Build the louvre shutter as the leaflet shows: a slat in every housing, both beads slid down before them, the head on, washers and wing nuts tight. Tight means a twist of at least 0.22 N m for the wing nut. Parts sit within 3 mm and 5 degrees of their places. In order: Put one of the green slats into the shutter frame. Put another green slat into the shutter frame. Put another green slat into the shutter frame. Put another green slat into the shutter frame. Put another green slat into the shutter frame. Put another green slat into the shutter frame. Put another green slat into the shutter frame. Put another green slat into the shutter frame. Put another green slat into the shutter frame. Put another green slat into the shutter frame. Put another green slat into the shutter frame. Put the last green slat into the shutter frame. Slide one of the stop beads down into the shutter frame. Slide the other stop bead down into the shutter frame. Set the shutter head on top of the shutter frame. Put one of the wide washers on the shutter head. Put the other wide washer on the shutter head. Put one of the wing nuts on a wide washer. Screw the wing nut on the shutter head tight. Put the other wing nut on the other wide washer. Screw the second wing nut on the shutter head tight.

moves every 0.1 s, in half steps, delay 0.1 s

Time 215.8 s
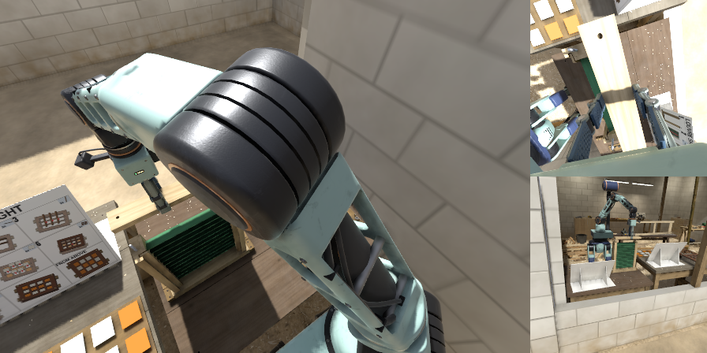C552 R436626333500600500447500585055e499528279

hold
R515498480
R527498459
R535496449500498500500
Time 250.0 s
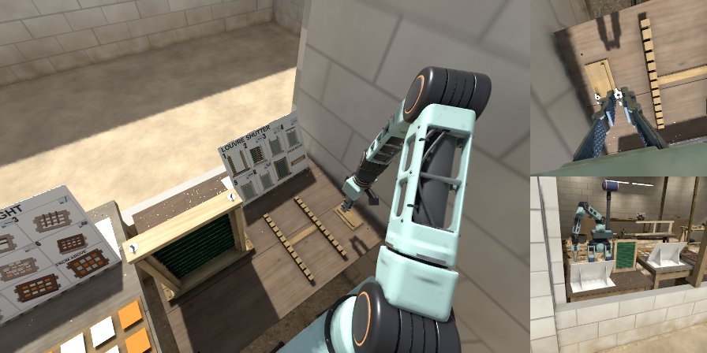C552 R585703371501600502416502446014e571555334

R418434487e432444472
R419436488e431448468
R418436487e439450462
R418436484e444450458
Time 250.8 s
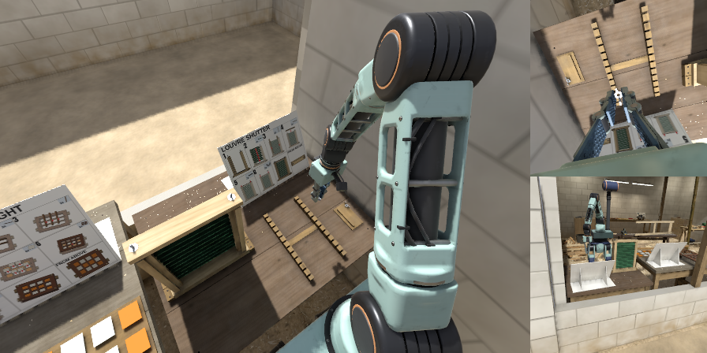C552 R549675366500600501416500446014e545532318

R422438479e468466447
R422438479e472468446
R421438477e477472446
R420436476e482474447
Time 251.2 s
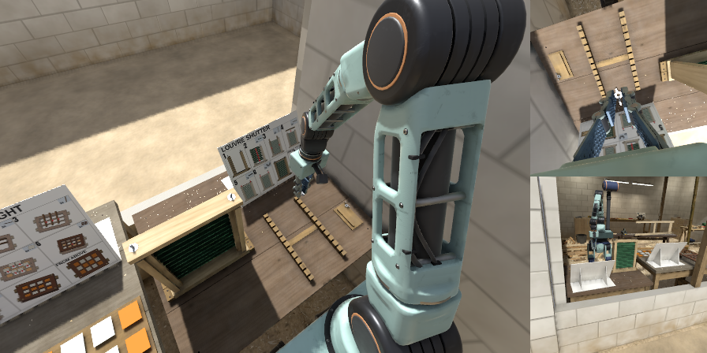C552 R532661362500600501416500446014e537524306

R420436473499500498500e486476449
R422438472
R423440470
R422438469
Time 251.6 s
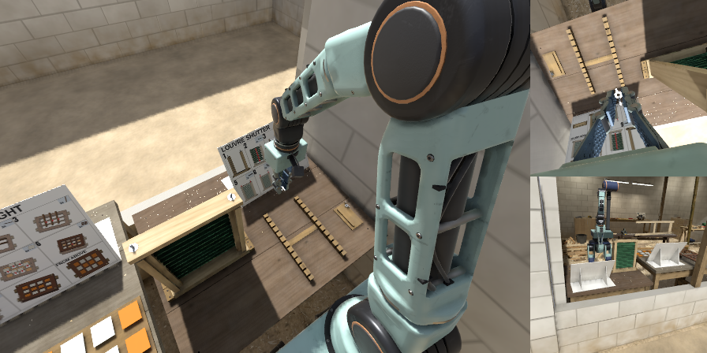C552 R514647356500600501416501446014e533518294

R423438466
R421436467501500502500
R422438469
R422438469
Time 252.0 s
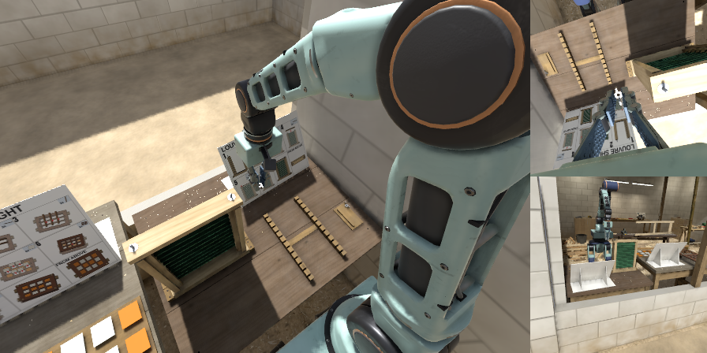C552 R497633349500600501416501446014e532515285

R425442469
R436454474
R459482483
R479506490
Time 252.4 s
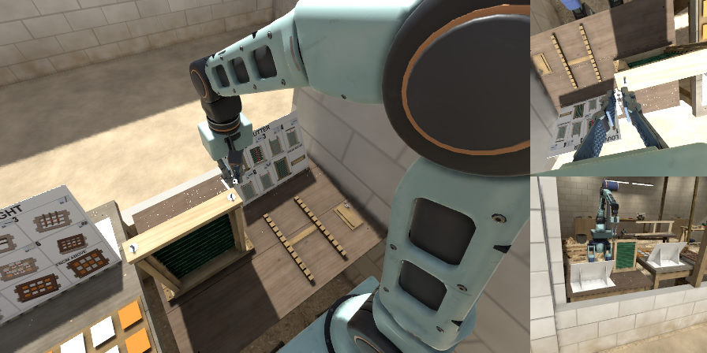C552 R481620343500600501416501446014e531514281

R492512499
hold
hold
R502500499
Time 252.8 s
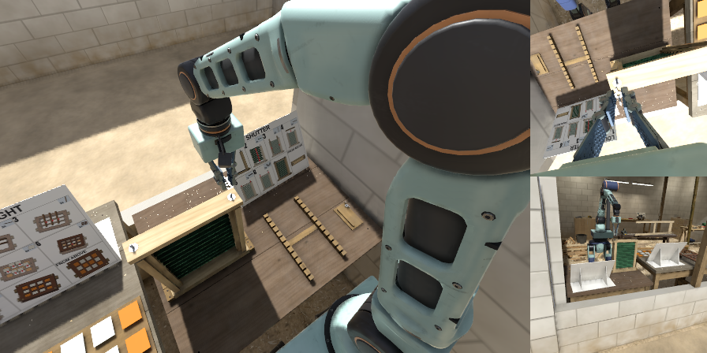C552 R478621342500600500416500446014e530515282

R502504499
R503518498
R504532495
R504536495
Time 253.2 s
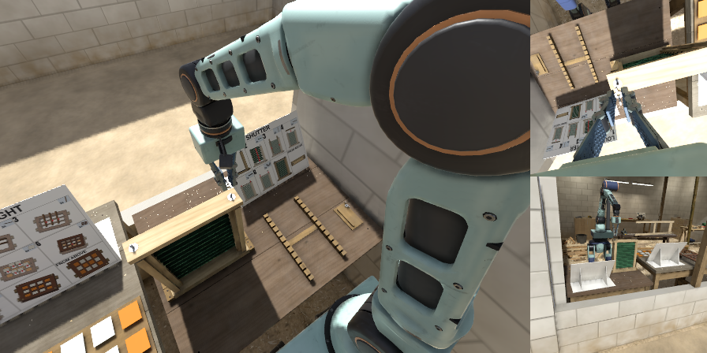C552 R478623342500600500416500446014e529515282

R504530495
R505526497
R502522499
R500512500
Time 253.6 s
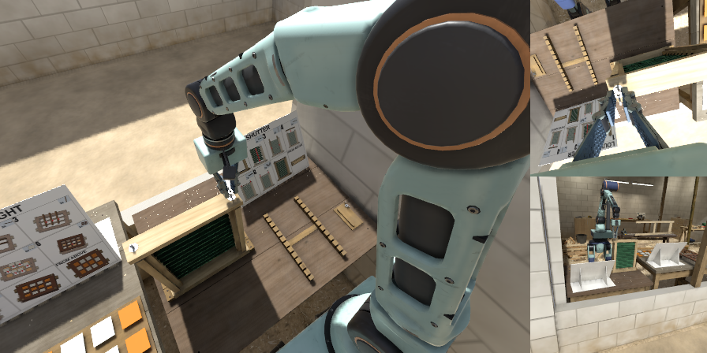C552 R479630341500600501416500446014e528516283

hold
hold
hold
R500504500
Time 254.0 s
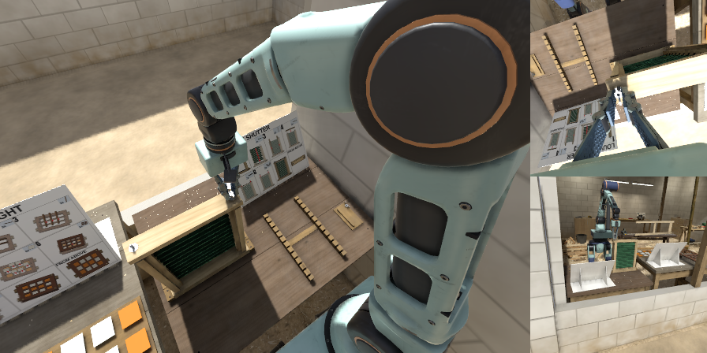C552 R479632341500600501416500446014e528516284

R500506500
R500508500
R500506500
R500506500
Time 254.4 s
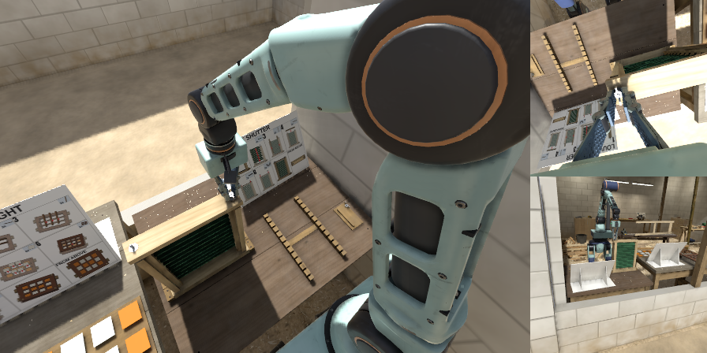C552 R479633341500600501416500446014e527516284

R502506499500508500500
R502504499500546500500
R502504499500588500500
R500504497498608501500
